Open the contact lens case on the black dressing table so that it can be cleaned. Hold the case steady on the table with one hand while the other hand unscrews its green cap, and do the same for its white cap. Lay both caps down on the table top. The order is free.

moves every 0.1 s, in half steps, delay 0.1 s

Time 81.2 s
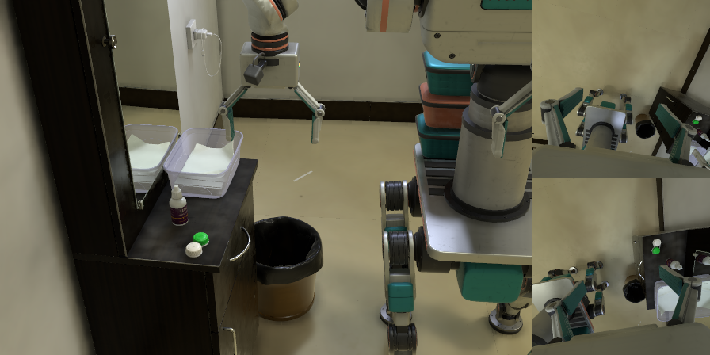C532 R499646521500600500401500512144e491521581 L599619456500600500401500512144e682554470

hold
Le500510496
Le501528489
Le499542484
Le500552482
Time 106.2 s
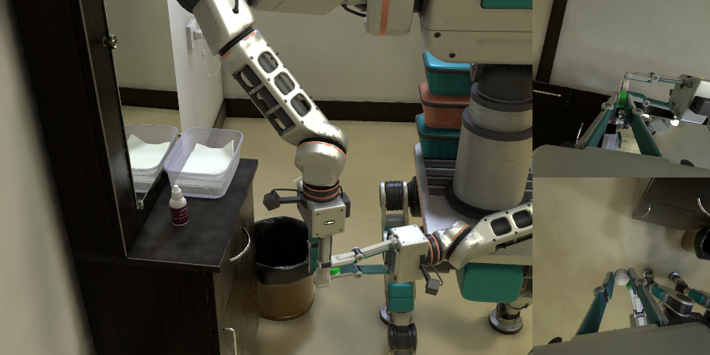C532 R520702493500600500476500597032e474572525 L528706501403500477500400500015e668671523

R502500496500428500500
R502500496500402500500
R502500496500390500500e507496490
R504500497500386500500
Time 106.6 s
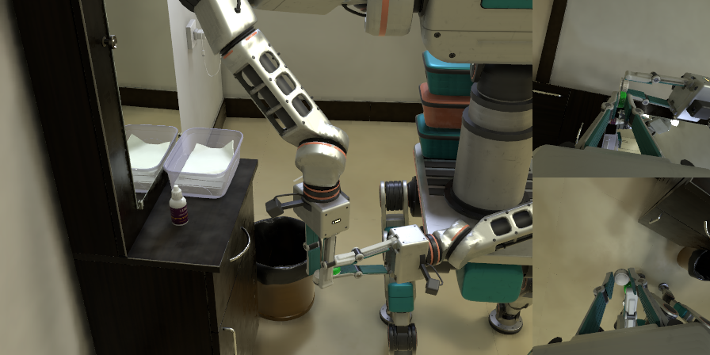C532 R520702493500600500440500580032e476571523 L528706501403500477500400500015e668671524

R504500497500384500500
R504500497500384500500
R503500499500390500504
R502498501500422500500
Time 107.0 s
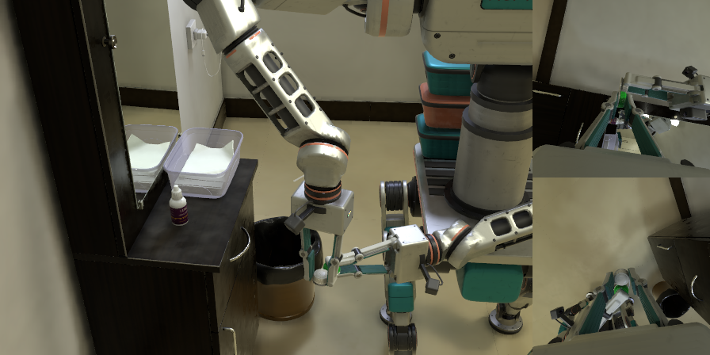C532 R521702492500600500404500527032e477570521 L528706501403500477500400500015e668671523

R500496500
R500492500500484500500
R500490500
R500492500
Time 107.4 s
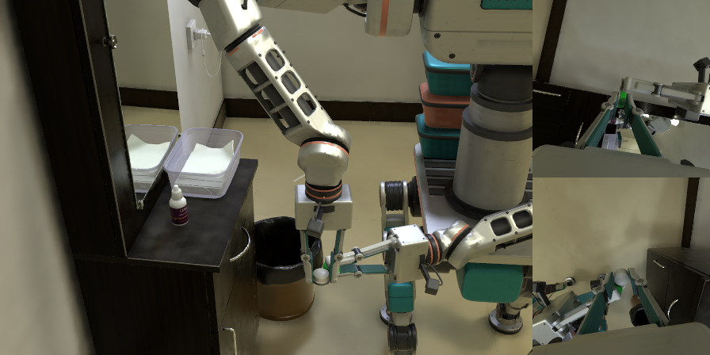C532 R521701492500600500400500501032e478568521 L528706501403500477500400500015e668671523

hold
hold
hold
hold
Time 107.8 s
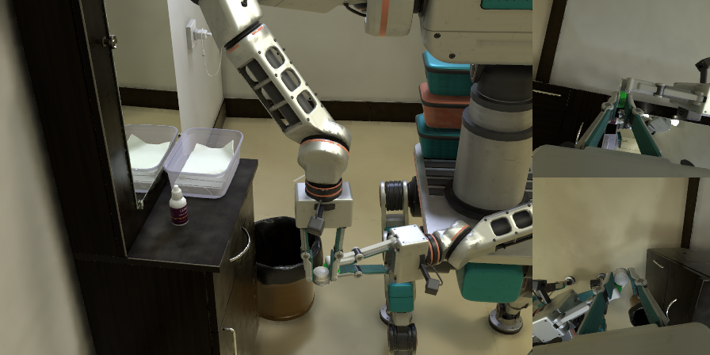C532 R521700492500600500400500500032e478568521 L528706501403500477500400500015e668671523

hold
R500488500
R493476501e488488523
R469472504e478486543
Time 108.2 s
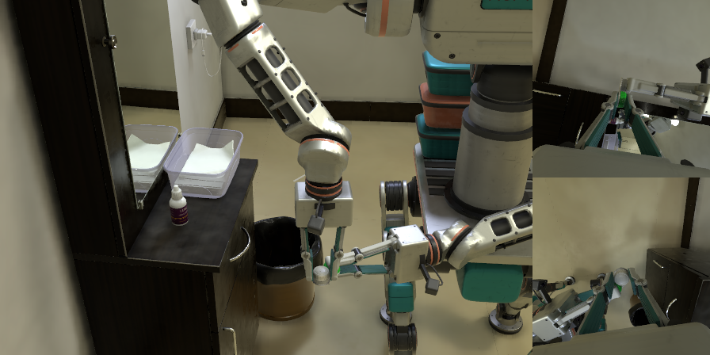C532 R520698492500600500400500500032e477567522 L528706501403500477500400500015e668671523

R441476514
R420486542500502500500
R410496573500504500500
R415502595500506500500
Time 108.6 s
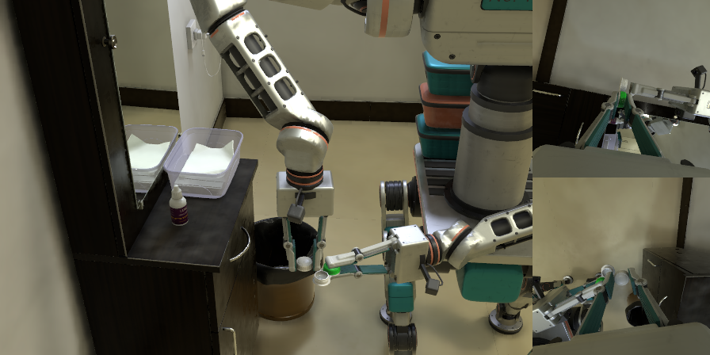C532 R509695498500600500400500501032e470566538 L528706501403500477500400500015e668671523

R422508602502506501500
R430510604502506501500e480488604
R432510605e501454564
R425508610501506503500e514432543
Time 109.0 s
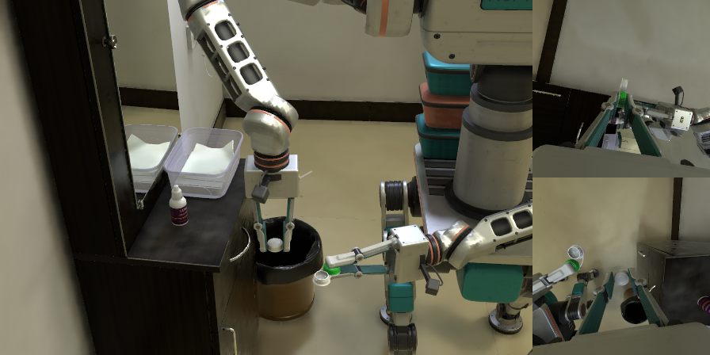C532 R496697514501600499400501504032e464566558 L528706501403500477500400500015e668671523

R419508618502506501500
R414508622502508501500
R412506626502508501500
R412508626502508501500
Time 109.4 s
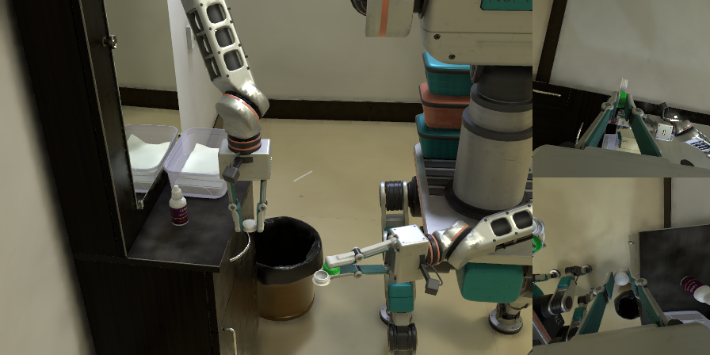C532 R483698534501600499400501508032e467555563 L528706501403500477500400500015e668672523

R418514620502506501500
R429522603502506501500
R452536570
R475544539
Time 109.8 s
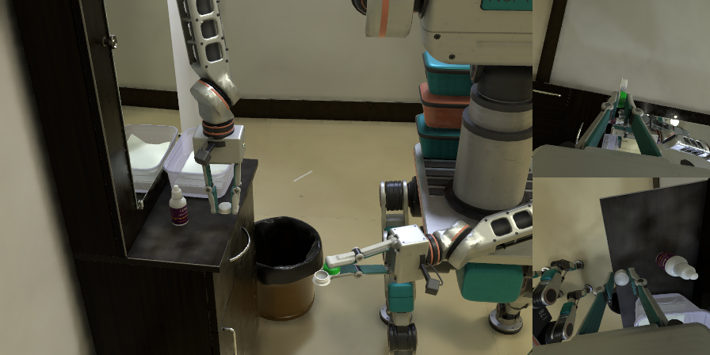C532 R471701551501600500401501512032e468553567 L528706501403500477500400500015e668672523

R490538515
R495524504501500503514
R498512499499500502512
hold
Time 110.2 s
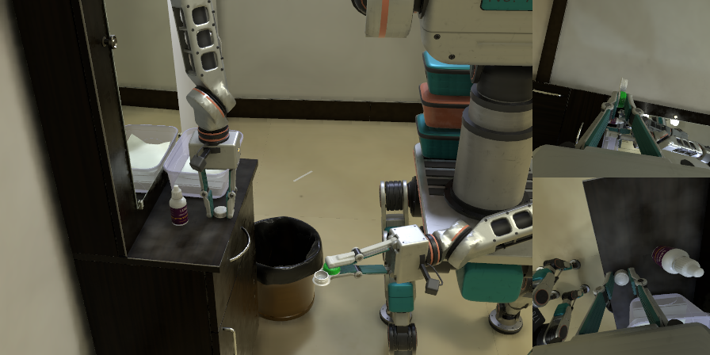C532 R469706553500600500401500512036e466558570 L528706501403500477500400500015e668672523

R500502500500500500500
hold
hold
R500500500
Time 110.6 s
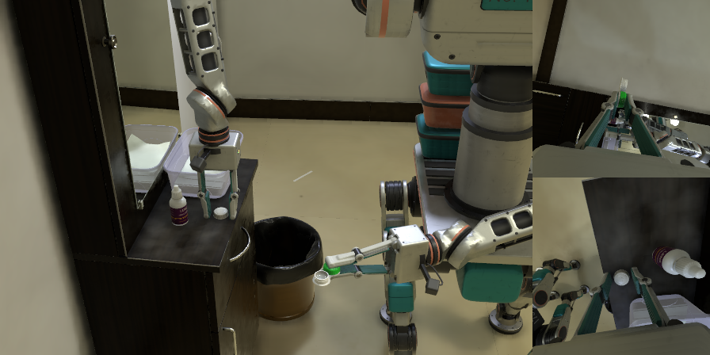C532 R469707553500600500401500512044e466559570 L528706501403500477500400500015e668672523

hold
hold
hold
hold
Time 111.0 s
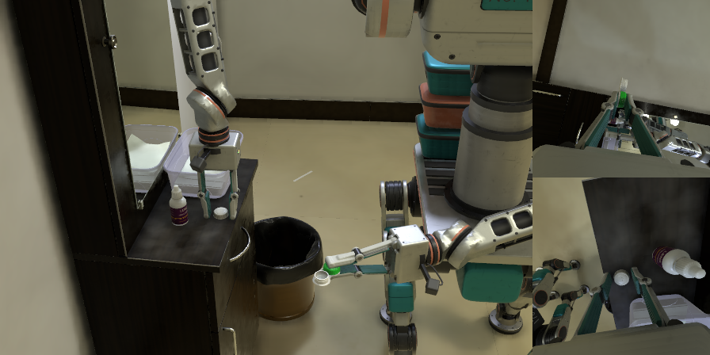C532 R469707553500600500401500512044e466559570 L528706501403500477500400500015e668672523

hold
hold
hold
hold
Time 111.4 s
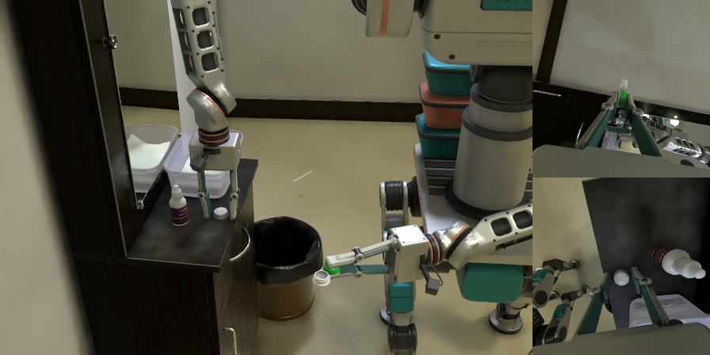C532 R469707553500600500401500512044e466559570 L528706501403500477500400500015e668672523

hold
hold
hold
hold
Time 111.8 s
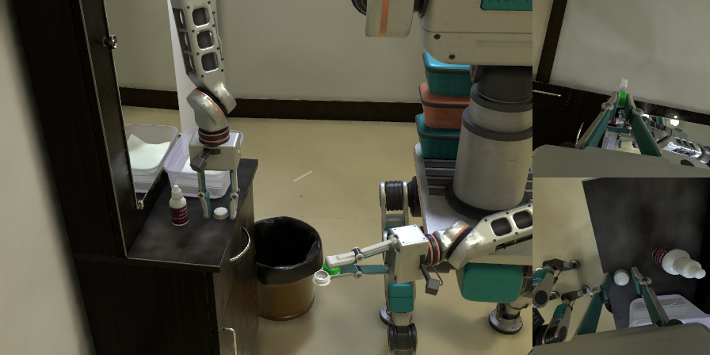C532 R469707553500600500401500512044e466559570 L528706501403500477500400500015e668672523

hold
hold
hold
hold
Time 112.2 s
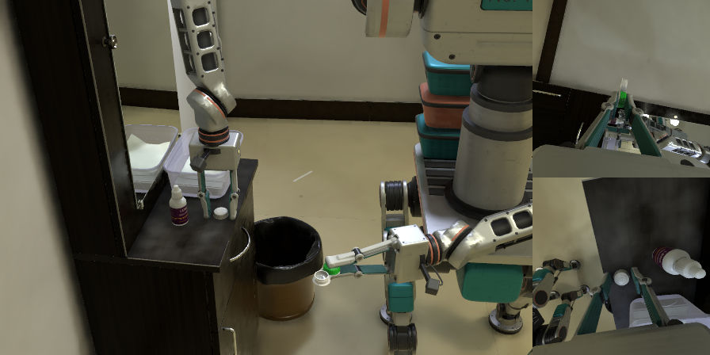C532 R469707553500600500401500512044e466559570 L528706501403500477500400500015e668672523

hold
hold
hold
hold
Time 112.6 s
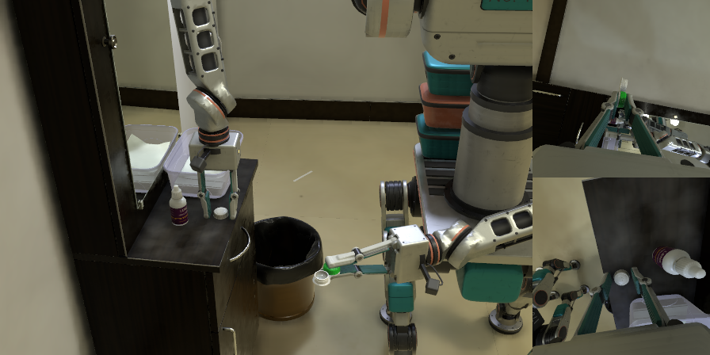C532 R469707553500600500401500512044e466559570 L528706501403500477500400500015e668672523

hold
hold
hold
hold
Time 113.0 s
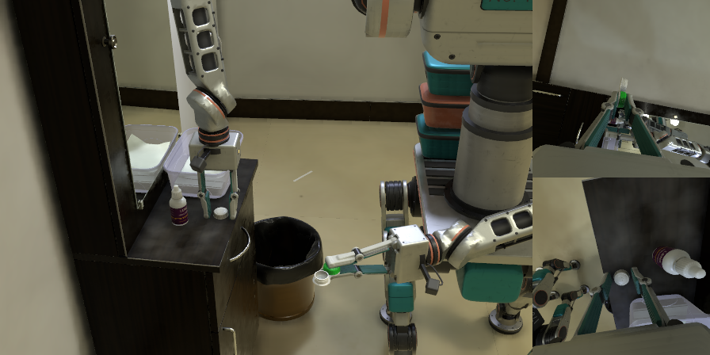C532 R469707553500600500401500512044e466559570 L528706501403500477500400500015e668672523

hold
hold
hold
hold
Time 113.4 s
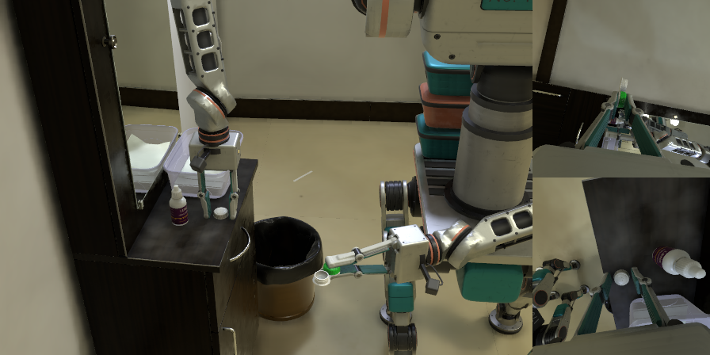C532 R469707553500600500401500512044e466559570 L528706501403500477500400500015e668672523

hold
hold
hold
hold
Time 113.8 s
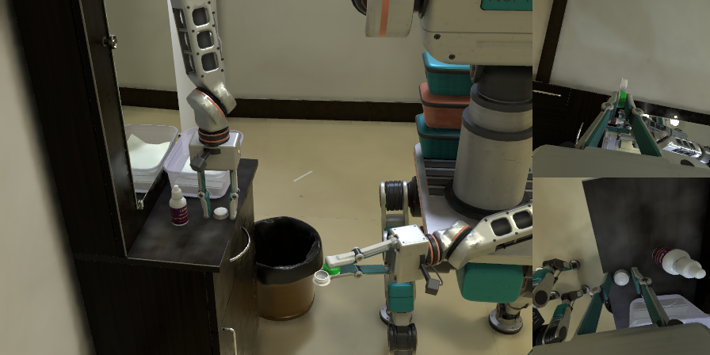C532 R469707553500600500401500512044e466559570 L528706501403500477500400500015e668672523

hold
hold
hold
hold
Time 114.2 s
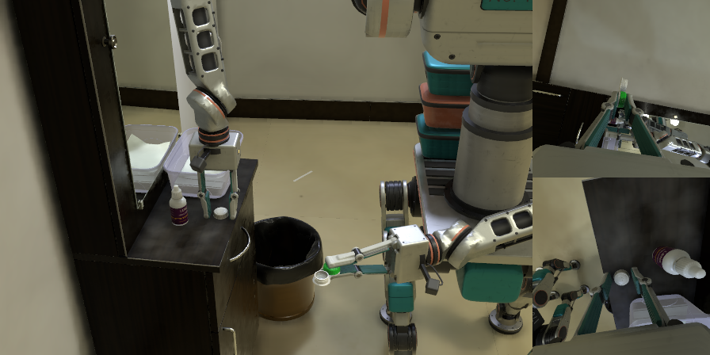C532 R469707553500600500401500512044e466559570 L528706501403500477500400500015e668672523

hold
hold
hold
R500480500
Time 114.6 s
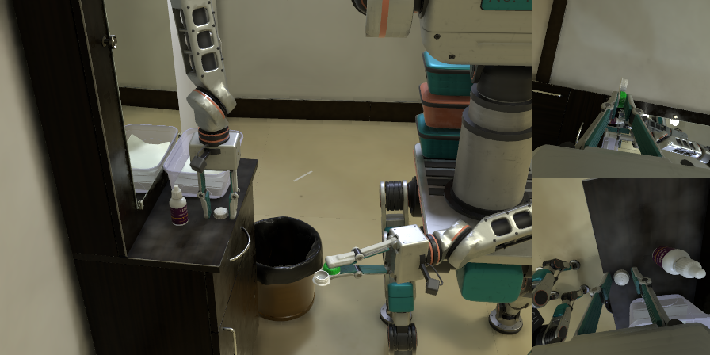C532 R469707553500600500401500512044e466559570 L528706501403500477500400500015e668672523

R503460499
R514442487500506500500
R533438472500514500500
R557452446500532500500
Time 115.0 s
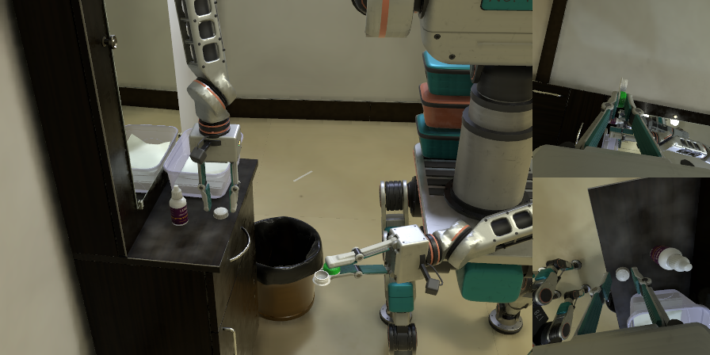C532 R471699551500600500401500515044e469551568 L528706501403500477500400500015e668672523

R581470427500550500500
R596484415501564498500
R602490408501570498500
R603490405500570500500
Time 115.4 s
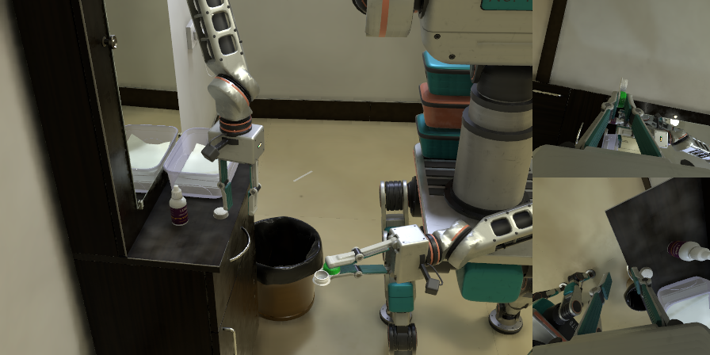C532 R486695538500600500411500545044e468554571 L528706501403500477500400500015e668672523

R603492405500572500500
R602492407498572499500
R599492409498570499500
R589492420498562499500
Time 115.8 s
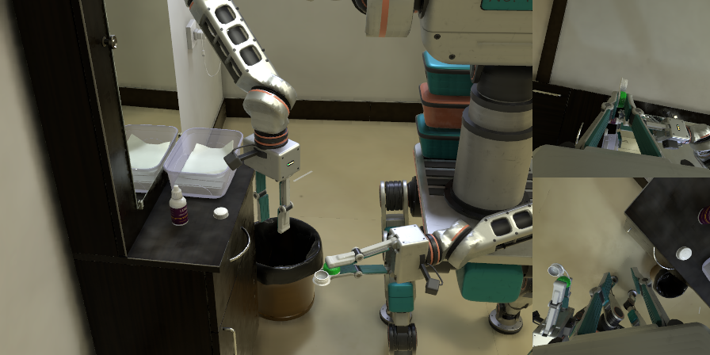C532 R503694523500600501436500577044e462573572 L528706501403500477500400500015e668672523

R574492430499556502500
R566492437499550502500e518726523
R572492431499548502500e540724489
R584494420499544502500e555704443
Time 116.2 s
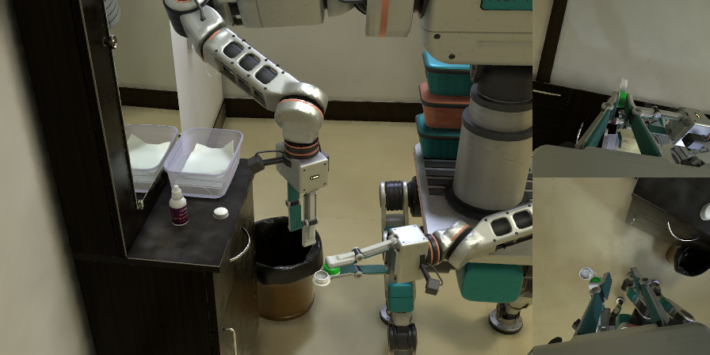C532 R515692512500600500463500593044e463609575 L528706501403500477500400500015e668671523

R582508425499532502500e556658423
R563526440499518502500e547608432
R536540465
R517546484
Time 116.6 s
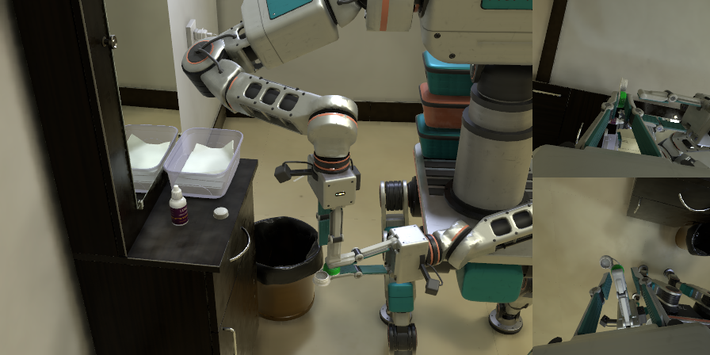C532 R526695501500600500477500597044e471631565 L528706501403500477500400500015e668671523

R505542494
R502534501500500500476
R499520502
R500510500
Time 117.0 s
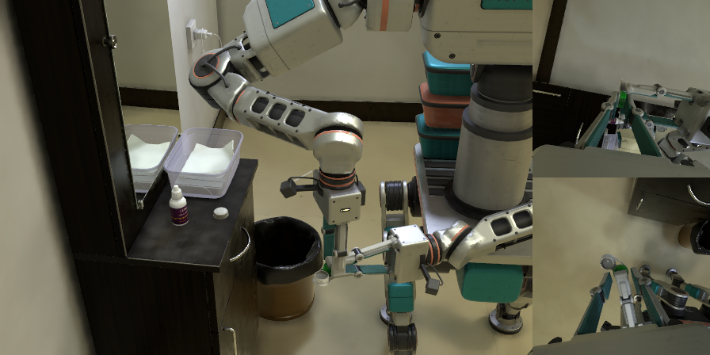C532 R527701501500600500477500597032e473635565 L528706501403500477500400500015e668671523

hold
hold
hold
hold
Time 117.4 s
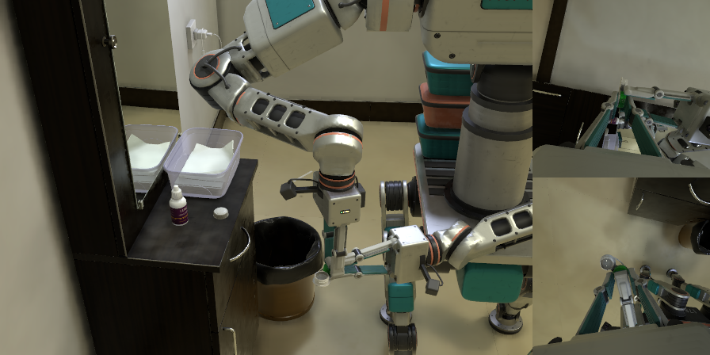C532 R527702501500600500477500597031e473635565 L528706501403500477500400500015e668671523

hold
R500502500500500500515
R500504500500500500506
hold
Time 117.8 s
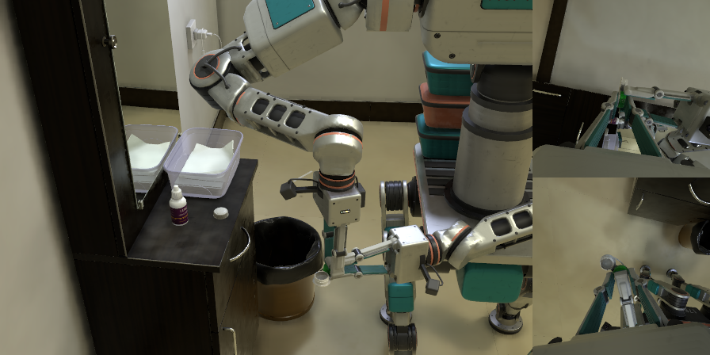C532 R527702501500600500477500597043e473635565 L528706501403500477500400500015e668671523

hold
hold
R500498500498500499483
hold
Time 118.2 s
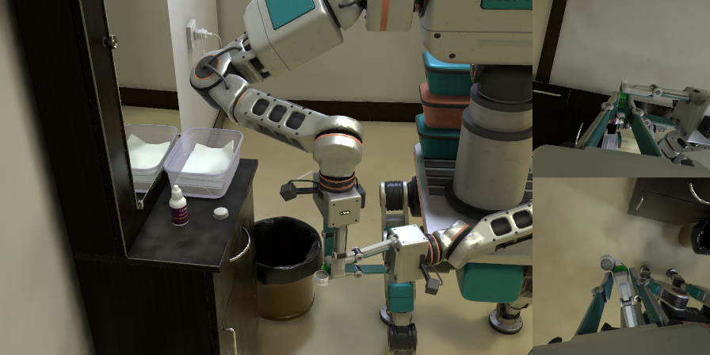C532 R527702501500600500477500597032e473635565 L528706501403500477500400500015e668671523

hold
R500500500500500500500
hold
hold
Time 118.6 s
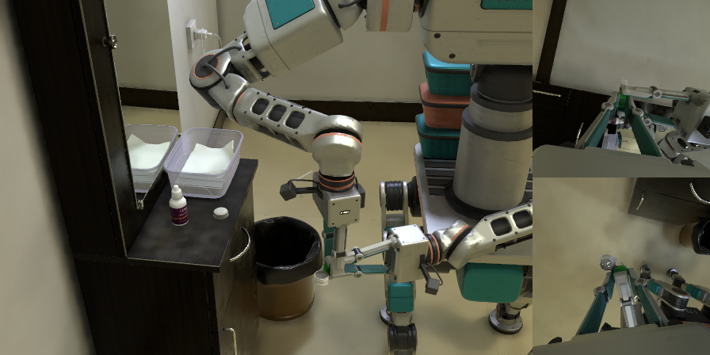C532 R527702501500600500477500597031e473635565 L528706501403500477500400500015e668671523

hold
hold
R500498500
hold
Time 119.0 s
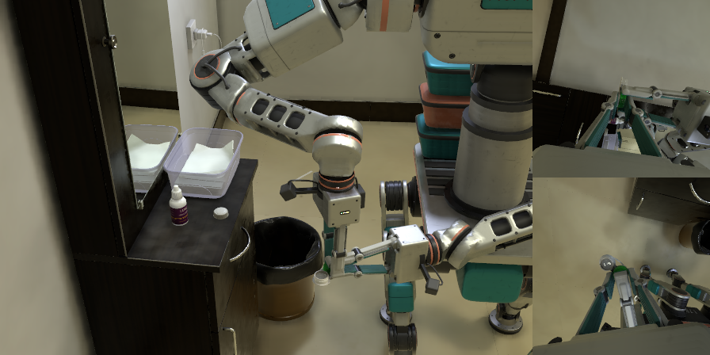C532 R527702501500600500477500597031e473635565 L528706501403500477500400500015e668671523

hold
hold
hold
hold
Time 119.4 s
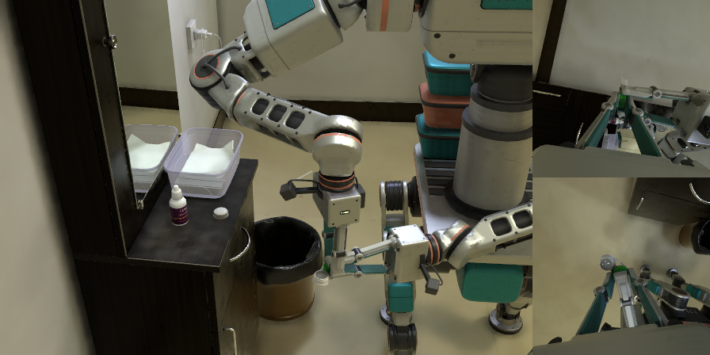C532 R527702501500600500477500597031e473635565 L528706501403500477500400500015e668671523

hold
hold
hold
hold
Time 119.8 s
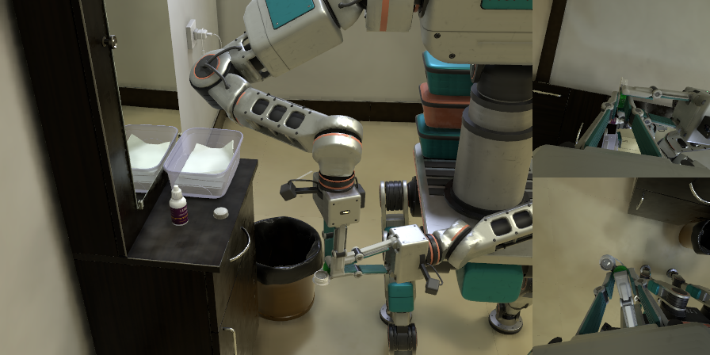C532 R527702501500600500477500597031e473635565 L528706501403500477500400500015e668671523

hold
hold
hold
hold
